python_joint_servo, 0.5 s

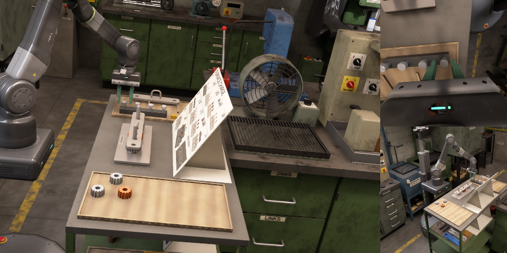R joints -46 33 95 0 53 136, 416 275 62, 0 -1 -100, -100 -1 0, 36. Torso joints 480. Base. Camera 540 -1416 737, 9 91 -41, 99 -3 13
arm.servo_j([-0.805, 0.568, 1.656, -0.003, 0.921, 2.369])
arm.gripper.move(0.036)
torso.move(0.480)
base.move(0.000, 0.000, 0.000)

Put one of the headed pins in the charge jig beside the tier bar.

arm.servo_j([-0.806, 0.572, 1.659, -0.003, 0.912, 2.371])
arm.gripper.move(0.012)
